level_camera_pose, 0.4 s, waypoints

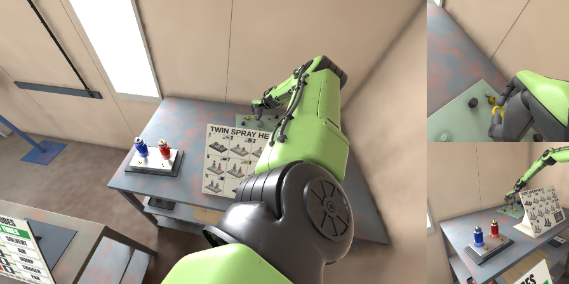R 221 598 679, -1 100 0, -21 0 98, 8, tips 18 31 107, 18 62 108, 6 45 65, -10 42 57. Base. Head -52 50. Camera 1524, 0 77 64, 100 0 0
R555650420499600500479500598008t500500500i500500500m500500500r500500500 B500500500 E500500

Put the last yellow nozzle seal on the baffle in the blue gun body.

R555623420499600500479500598000t500503498i501496498
